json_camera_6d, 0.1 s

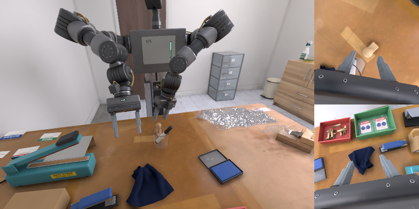R -99 93 481, 17 97 -17, -97 14 -18, 65. L 15 70 747, -27 86 44, 80 -5 60, 55. Camera 518, -4 -89 -46
{"right": {"position": [-0.099, 0.093, 0.481], "rotation": [0.149, -0.198, -0.969, -0.975, 0.136, -0.178], "gripper": 0.065}, "left": {"position": [0.015, 0.070, 0.747], "rotation": [-0.533, -0.511, 0.674, 0.802, -0.051, 0.595], "gripper": 0.055}}

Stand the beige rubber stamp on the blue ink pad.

{"right": {"position": [-0.100, 0.094, 0.481], "rotation": [0.148, -0.198, -0.969, -0.975, 0.137, -0.177], "gripper": 0.065}, "left": {"position": [0.012, 0.084, 0.754], "rotation": [-0.533, -0.511, 0.674, 0.802, -0.052, 0.595], "gripper": 0.055}}
